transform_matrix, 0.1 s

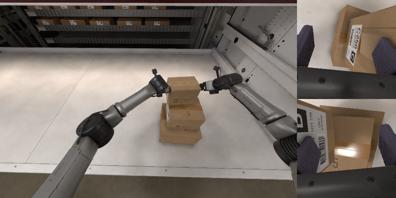R 726 -357 514, 54 24 -81, 19 -97 -16, 91. L 710 -69 509, 57 -13 -81, -2 -99 14, 91. Base. Head 0 50. Camera 236 1 1000, 64 0 -77, 0 -100 0
right matrix: 0.823 0.187 0.537 0.726 0.063 -0.969 0.240 -0.357 0.565 -0.163 -0.809 0.514; gripper: 0.091
left matrix: 0.823 -0.017 0.567 0.710 0.066 -0.990 -0.126 -0.069 0.563 0.141 -0.814 0.509; gripper: 0.091
base: 0.000 0.000 0.000
head: -0.001 0.879

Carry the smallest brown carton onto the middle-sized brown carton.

right matrix: 0.819 0.204 0.536 0.728 0.069 -0.963 0.261 -0.346 0.569 -0.177 -0.803 0.518; gripper: 0.094
left matrix: 0.820 -0.029 0.572 0.710 0.068 -0.987 -0.149 -0.082 0.568 0.161 -0.807 0.514; gripper: 0.094
base: 0.000 -0.005 -0.021
head: 0.002 0.879
